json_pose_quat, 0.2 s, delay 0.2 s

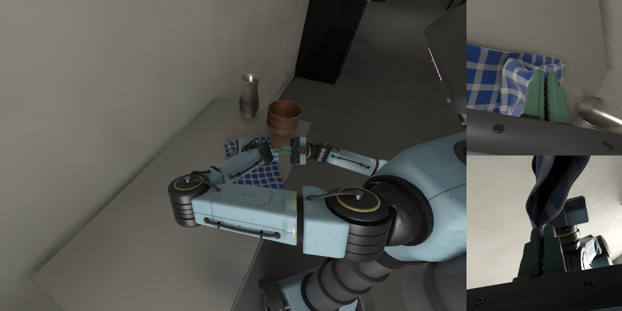R 445 143 137, 18 97 19, -73 25 -63, 3. L 501 304 107, 71 22 -67, 70 -13 70, 3. Camera -74 482 743, 65 -20 -73, -30 -96 -1
{"right": {"position": [0.445, 0.143, 0.137], "rotation": [0.724, -0.552, 0.321, 0.262], "gripper": 0.003}, "left": {"position": [0.501, 0.304, 0.107], "rotation": [0.184, 0.659, 0.633, 0.362], "gripper": 0.003}}

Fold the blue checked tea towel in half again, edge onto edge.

{"right": {"position": [0.446, 0.142, 0.140], "rotation": [0.724, -0.550, 0.322, 0.263], "gripper": 0.000}, "left": {"position": [0.503, 0.303, 0.109], "gripper": 0.000}}
